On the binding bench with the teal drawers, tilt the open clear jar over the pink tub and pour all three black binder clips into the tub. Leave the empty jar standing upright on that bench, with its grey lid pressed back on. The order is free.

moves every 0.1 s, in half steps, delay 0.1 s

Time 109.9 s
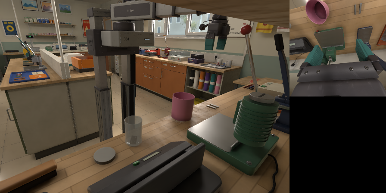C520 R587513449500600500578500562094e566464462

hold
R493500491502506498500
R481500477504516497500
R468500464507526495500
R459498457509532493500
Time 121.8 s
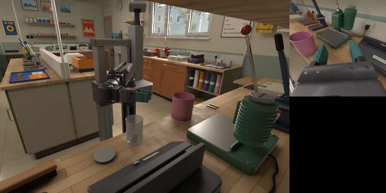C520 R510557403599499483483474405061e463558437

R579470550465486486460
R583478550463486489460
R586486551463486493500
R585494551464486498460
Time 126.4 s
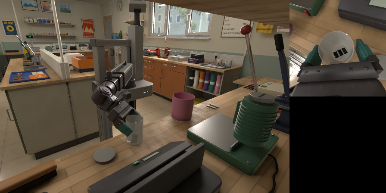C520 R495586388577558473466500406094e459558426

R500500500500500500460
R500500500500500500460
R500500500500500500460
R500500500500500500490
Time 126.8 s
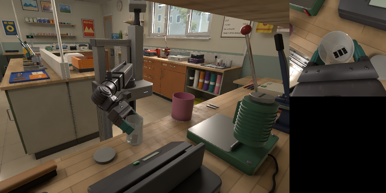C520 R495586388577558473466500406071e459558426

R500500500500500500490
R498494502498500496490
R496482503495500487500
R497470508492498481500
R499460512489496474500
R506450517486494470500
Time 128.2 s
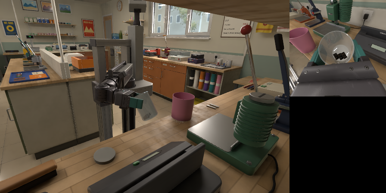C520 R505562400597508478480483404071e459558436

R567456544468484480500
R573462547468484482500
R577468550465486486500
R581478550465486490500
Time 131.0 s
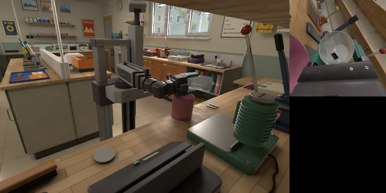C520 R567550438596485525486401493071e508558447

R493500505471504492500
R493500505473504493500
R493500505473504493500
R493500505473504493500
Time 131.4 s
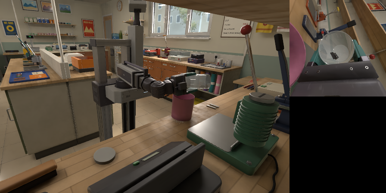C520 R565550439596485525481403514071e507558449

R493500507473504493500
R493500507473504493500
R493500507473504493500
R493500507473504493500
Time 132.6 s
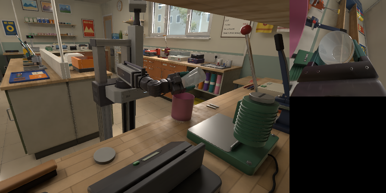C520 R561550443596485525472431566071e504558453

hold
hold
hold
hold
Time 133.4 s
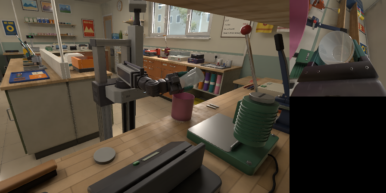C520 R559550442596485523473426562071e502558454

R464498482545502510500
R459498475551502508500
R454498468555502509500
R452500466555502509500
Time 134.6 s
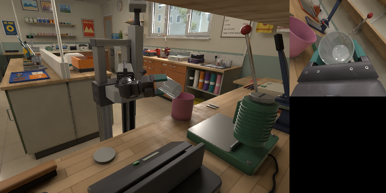C520 R529550424599485501486410459071e477558448

R436510460558508503500
R439518456558510507500
R440528448557510509500
R442534445555512513500
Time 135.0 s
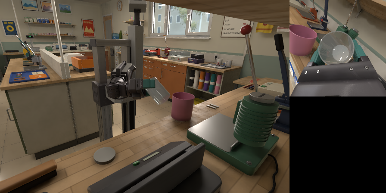C520 R514553415599490489485437423071e467558446

R445542441554514517500
R447550441554518519500
R449556439552520522500
R455562442547520526500
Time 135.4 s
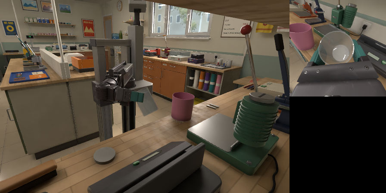C520 R503562403597508478481470407071e458558440

R464564447543518529500
R471564454537518531500
R480560463529516530500
R487554472523514527500
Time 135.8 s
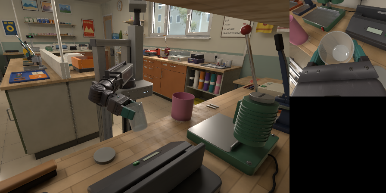C520 R496574393590533472473493404071e455558432

R494544479517510524500
R498536486513506522500
R501530490510504517500
R503524494508502515500
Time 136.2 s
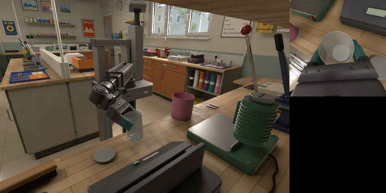C520 R495583389581551471467499406071e457558428

R502518496505500511500
R502514496503500508500
hold
R500504500502500502500
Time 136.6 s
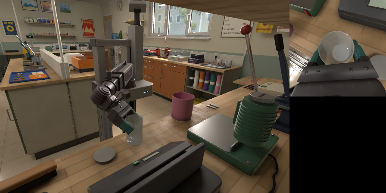C520 R495586388577558473467500406071e459558426

hold
R500500500
hold
R500500500500500500523
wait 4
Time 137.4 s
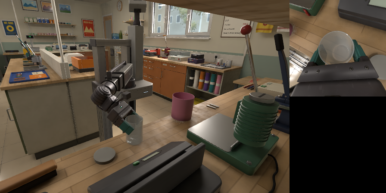C520 R495586388577558473467500406071e459558426

hold
hold
hold
R487500505
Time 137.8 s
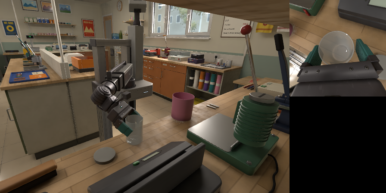C520 R495586388577558473467500406094e459558426

R467500510
R440500511500502500500
R421500504
R413502483500508502500
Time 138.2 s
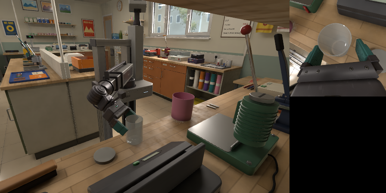C520 R488586389577558473466500406094e454558428

R413506457502516504500
R428512433503526508500
R450518417506532513500
R474522414508532515500
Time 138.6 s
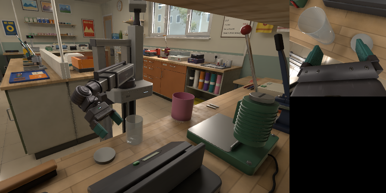C520 R471587382572560465457500410094e442558423

R494522419508528515500
R509518429506522513500
R519512444505516509500
R518506464503510504500
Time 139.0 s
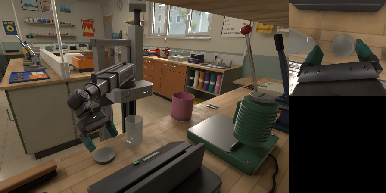C520 R469591366558569457440500420094e445558412

R510502483
hold
hold
R500510500505500507500
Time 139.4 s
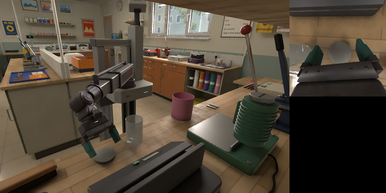C520 R471592361555571455437500423094e448558408

R498522500512500514500
R498526500516500518500
R498526502516500520500
R498524504514500518500
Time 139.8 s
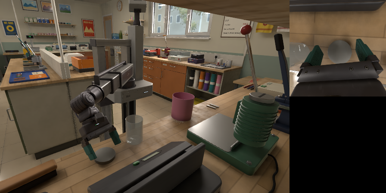C520 R471596361549577460437500423094e450558405

R498520502512500516500
R498516502510500513500
R498512502509500511500
hold
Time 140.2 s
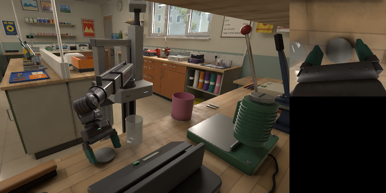C520 R471600362540586467437500423094e454558402

hold
hold
R500500500500500500460
R500500500500500500460
R500500500500500500460
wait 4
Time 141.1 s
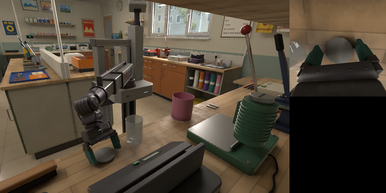C520 R470600362537587469437500423094e454558402

R500500500500500500460
R500500500500500500460
R500500500500500500490
R500500500500500500490
R500500500500500500490
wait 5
R500496500
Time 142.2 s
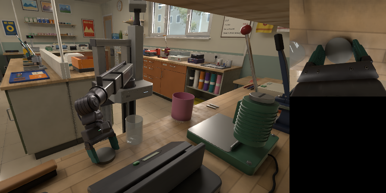C520 R470600362537587469437500423077e454558402

R500484500e500484498
R500468500e500468498
R500452500e498458500
R500442500e496452502
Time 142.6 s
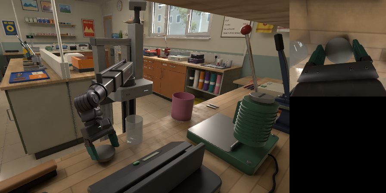C520 R470596362537587469437500423077e454555402

R500440500e496454503
R500440500e498454502
R500444500e498454500
R500446500e500454498
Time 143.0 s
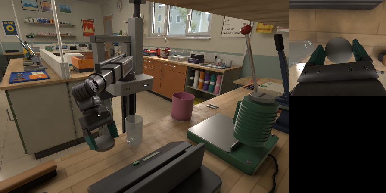C520 R470586362539586468437500423077e454545402

R500450500e502454498
R500462500e504458497
R500480500
hold
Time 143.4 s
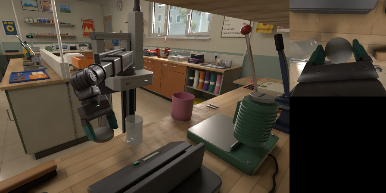C520 R470577362537587469437500423077e454535402

hold
hold
hold
R506490519495500493500
R511482540488500484500
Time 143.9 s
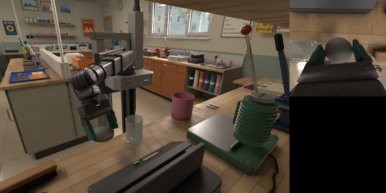C520 R470577362537587469437500423077e454534402

R518474567482500480500
R522472581483500478500
R525474594484500482500
R527480596490500487500
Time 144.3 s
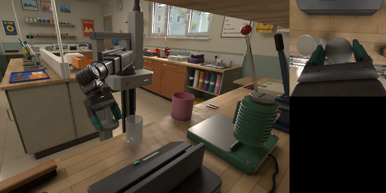C520 R474573374548578460437500423077e453534418

R527488590495498493500
R525496578
R521500563
R514502548
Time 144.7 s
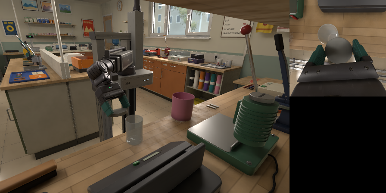C520 R478570390552573456437499422077e456534438

R509500527500500498500
R503500508
hold
R500502498500500500500
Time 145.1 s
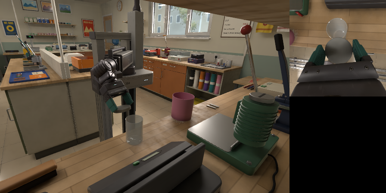C520 R481570399553573457437500422077e458534445

R500502500
hold
R502500498
R516504486502500502500
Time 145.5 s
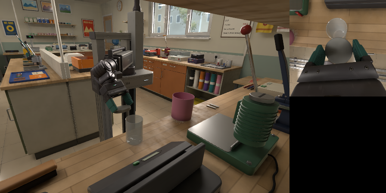C520 R481570399553573457437500422077e458534445

R533508474505500507500
R545512463507500509500
R549510460507500507500
R545508463505500507500
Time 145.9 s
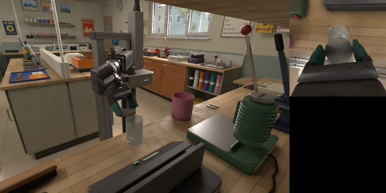C520 R488572393550577459437500422077e463534439

R536508470503500506500
R524504481503500504500
R516502486
R507502493
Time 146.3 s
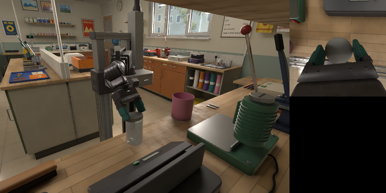C520 R495573387547580462437500422077e470534431

hold
hold
hold
hold
R502502498502500502500
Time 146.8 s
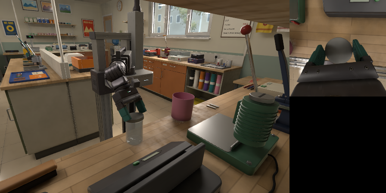C520 R496573387547580462437500422077e471535430

R502504498503500504500
R502506498503500504500
R500506500505500505500
R500508500505500507500
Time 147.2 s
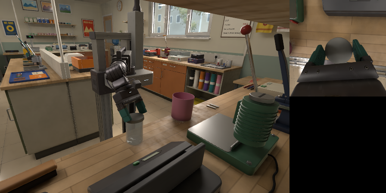C520 R496574387545582463437500422077e472534429

R500506500505500507500
R500508500505500507500
R500508500505500507500
R500508500505500507500
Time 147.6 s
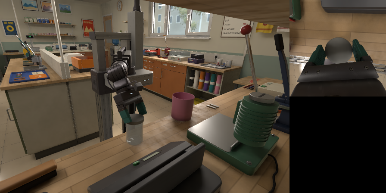C520 R496576387541585467437500422077e474534428

R500506498503500504500
R500506500503500504500
hold
hold
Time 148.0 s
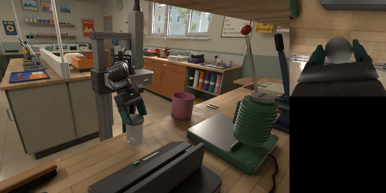C520 R496576387538587469437500422077e475534427

hold
R500502498500500500500
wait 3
R500502498500500502517
hold
hold
R500500498500500500500
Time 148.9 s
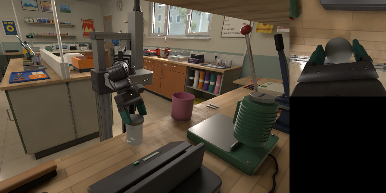C520 R496577387538587469437500423079e475534427

hold
hold
R500496500498500498500
R498488502493500491500
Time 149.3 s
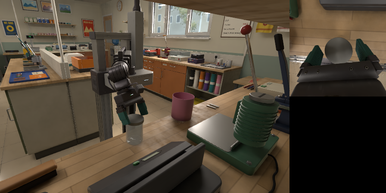C520 R496577387538587469437500423094e475534427

R487478510486502482500
R465468522481502476500
R442466533479500475500
R420470541483500478500
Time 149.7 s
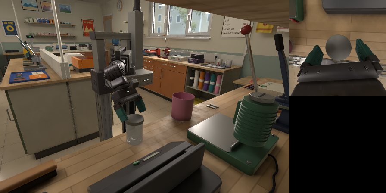C520 R493573389547579461436500423094e469534432

R410476541486500484500
R411484538491500491500
R420492531495500495500
R435496522498500498500
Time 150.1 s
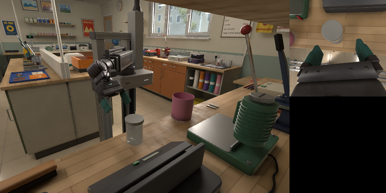C520 R475568397556569454436500423094e452534444

R452500514
R475502507
hold
hold
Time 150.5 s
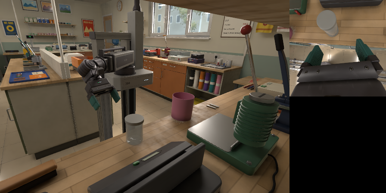C520 R465567400557568453436500423094e444534447

hold
hold
R500500500
hold
